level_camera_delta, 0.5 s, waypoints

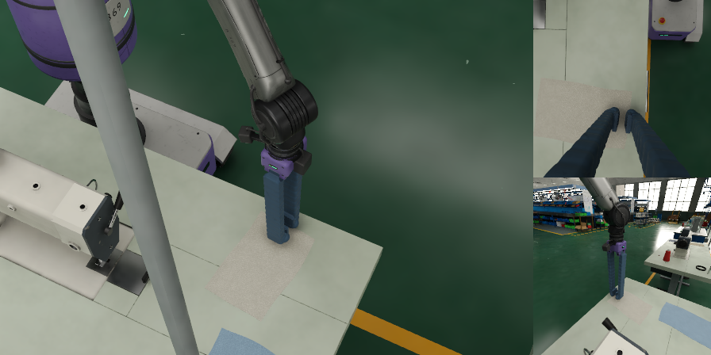R 13 1504 784, 0 100 0, 52 0 86, 13. Camera 2330, -1 86 51, 100 1 0

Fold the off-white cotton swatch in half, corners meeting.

R499502498500500499489
